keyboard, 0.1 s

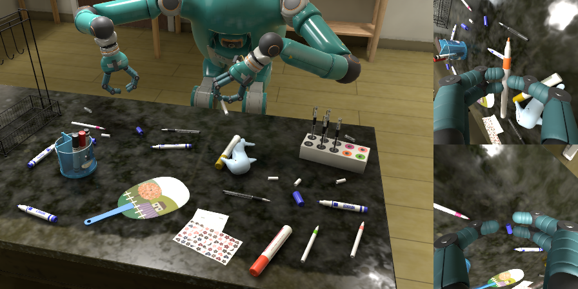R -322 713 1359, 18 98 0, 93 -17 32, 18, tips 0 -18 129, 12 17 131, -12 17 131. L 10 663 1214, -64 77 -1, 73 61 31, 3, tips 0 10 128, 12 -10 130, -12 -10 129. Base. Camera 1277, 0 57 82, 100 0 0

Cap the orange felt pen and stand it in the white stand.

R> a16 f4 w2 k1 q11 j2 L> a6 r4 w9 k3 e3 j1 x3
